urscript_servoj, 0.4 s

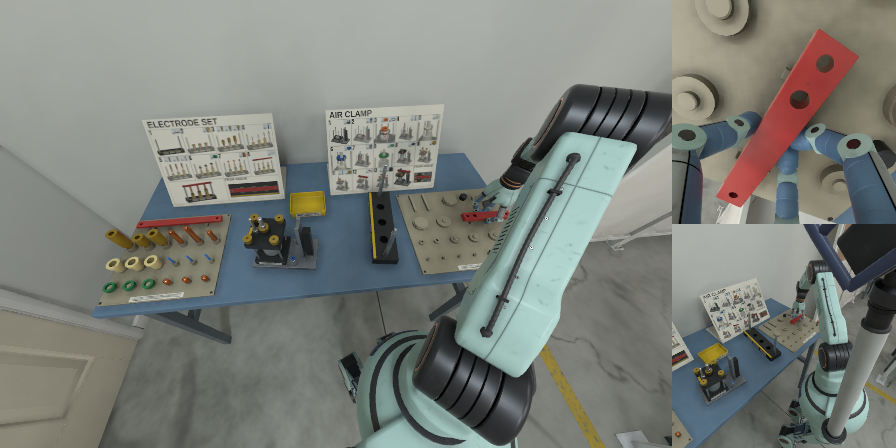R joints 59 44 85 9 48 -47, 278 -501 892, 0 0 -100, 95 -31 0, 19, tips 0 -30 146, 6 9 142, -8 9 142. Torso joints 280. Base. Head -24 54. Camera 39 180 1520, 53 -24 -81, -41 -91 0
servoj([1.0363, 0.7668, 1.4764, 0.1581, 0.8325, -0.8218])
rq_move(221)
set_thumb([0.000, -0.030, 0.146])
set_index([0.006, 0.009, 0.142])
set_middle([-0.008, 0.009, 0.142])
set_torso([0.280])
set_base([0.000, 0.000, 0.0000])
set_head([-0.4195, 0.9485])

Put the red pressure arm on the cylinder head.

servoj([1.0402, 0.7388, 1.4743, 0.1539, 0.8627, -0.8193])
rq_move(248)
set_thumb([0.000, -0.015, 0.141])
set_index([-0.001, -0.001, 0.137])
set_middle([-0.002, 0.001, 0.138])
set_base([0.000, 0.000, -0.0004])
